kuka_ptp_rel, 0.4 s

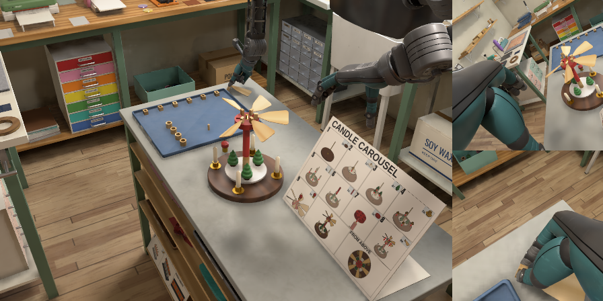R joints -3 84 -78 98 4 -40 -122, 158 -609 30, 62 -11 -78, -67 -58 -46, 0, tips 15 35 125, 17 55 126, 6 44 74, -10 40 66. L joints 43 103 -48 120 137 -53 -62, 400 344 460, 7 -16 -98, -40 90 -18, 96, tips 15 12 123, 21 -106 124, 4 -106 125, -13 -107 122. Torso joints 687. Base. Camera 1013 968 956, -38 -72 -58, -88 47 -1

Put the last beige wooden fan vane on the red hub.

R: PTP_REL {A1 0.30, A2 2.89, A3 0.35, A4 4.15, A5 1.54, A6 -1.43, A7 -0.44}
R: SET_thumb({thumb_x 0.1, thumb_y 4.5, thumb_z -2.0})
R: SET_index({index_x 0.2, index_y -5.1, index_z -1.3})
R: SET_middle({middle_x 0.1, middle_y 0.6, middle_z -3.4})
R: SET_ring({ring_x 0.0, ring_y 0.0, ring_z -3.9})
